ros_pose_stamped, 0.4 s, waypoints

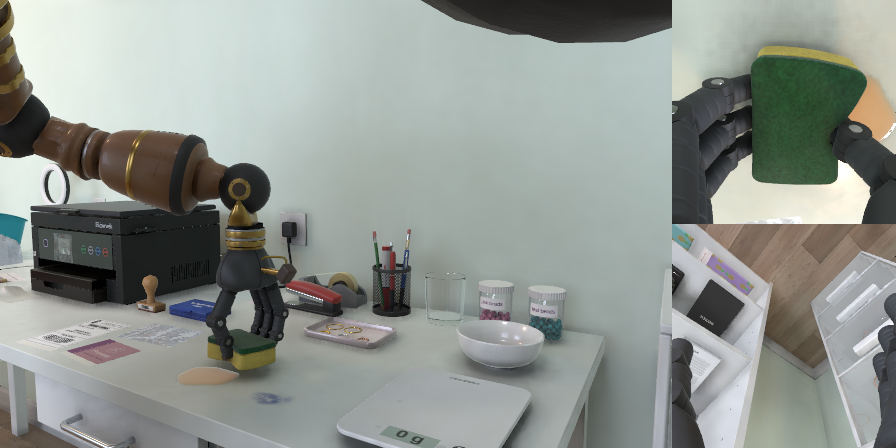R 699 -237 245, 0 0 -100, 0 100 0, 126, tips 0 -75 145, 23 74 147, 0 74 147, -23 74 147. L 349 481 39, 0 0 -100, -81 -58 0, 42, tips 0 36 145, 23 -24 148, 0 -24 147, -23 -23 147. Camera 320 -303 298, 21 97 -10, 98 -21 0
right_pose: {position: {x: 0.6989, y: -0.2366, z: 0.2448}, orientation: {x: 0.000, y: -1.000, z: 0.000, w: 0.000}}
right_gripper: {position: 0.1261}
right_thumb: {thumb_x: 0.0000, thumb_y: -0.0753, thumb_z: 0.1451}
right_index: {index_x: 0.0230, index_y: 0.0736, index_z: 0.1467}
right_middle: {middle_x: 0.0000, middle_y: 0.0736, middle_z: 0.1467}
right_ring: {ring_x: -0.0230, ring_y: 0.0736, ring_z: 0.1467}
left_pose: {position: {x: 0.3491, y: 0.4813, z: 0.0395}, orientation: {x: 0.889, y: -0.457, z: 0.000, w: 0.001}}
left_gripper: {position: 0.0421}
left_thumb: {thumb_x: 0.0000, thumb_y: 0.0362, thumb_z: 0.1455}
left_index: {index_x: 0.0230, index_y: -0.0238, index_z: 0.1478}
left_middle: {middle_x: 0.0000, middle_y: -0.0236, middle_z: 0.1471}
left_ring: {ring_x: -0.0230, ring_y: -0.0234, ring_z: 0.1473}

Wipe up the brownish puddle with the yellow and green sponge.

right_pose: {position: {x: 0.6990, y: -0.2366, z: 0.2446}, orientation: {x: 0.000, y: -1.000, z: 0.000, w: 0.000}}
left_pose: {position: {x: 0.3493, y: 0.4814, z: 0.0232}, orientation: {x: 0.889, y: -0.457, z: -0.001, w: 0.002}}
left_gripper: {position: 0.0269}
left_thumb: {thumb_x: 0.0000, thumb_y: 0.0292, thumb_z: 0.1450}
left_index: {index_x: 0.0230, index_y: -0.0199, index_z: 0.1470}
left_middle: {middle_x: 0.0000, middle_y: -0.0192, middle_z: 0.1460}
left_ring: {ring_x: -0.0230, ring_y: -0.0203, ring_z: 0.1467}
